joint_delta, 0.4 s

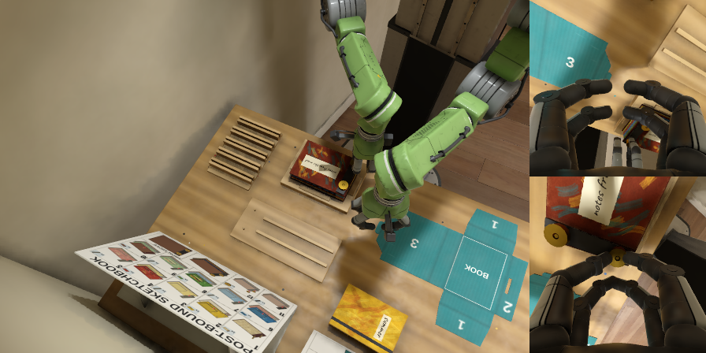R joints -49 -26 41 84 137 124 -29, 286 41 66, 1 0 -100, -82 -57 0, 10, tips 19 -13 145, 18 13 145, -18 -2 141, -18 -7 146. L joints -6 -21 43 86 126 139 -100, 416 166 118, 0 0 -100, 61 -79 0, 12, tips 18 14 131, 18 -14 131, -18 -14 131, -18 14 131. Torso joints 848. Base. Camera 779 252 1014, -28 -36 -89, -66 75 -9

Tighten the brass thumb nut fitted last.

R503518485498495511610490t500508497i500485494m500493498r500518492 L500500500500500500500499t500500500i500500500m500500500r500500500 B500500500
